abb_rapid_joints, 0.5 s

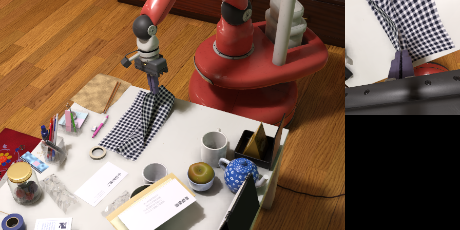R joints -22 22 5 104 11 51 -4, 484 255 106, -2 19 -98, 41 -89 -18, 2. Torso joints 94. Camera 847 1452 1188, -24 -68 -69, -93 36 -2
MoveAbsJ [-22.1,21.7,5.1,104.1,11.0,50.7,-4.5], vmax, fine, tool0;
g_MoveTo 2.4;
Set_torso [93.6];

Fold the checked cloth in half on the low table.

MoveAbsJ [-9.1,22.7,6.9,112.7,28.2,41.9,-13.8], vmax, fine, tool0;
g_MoveTo 0.0;
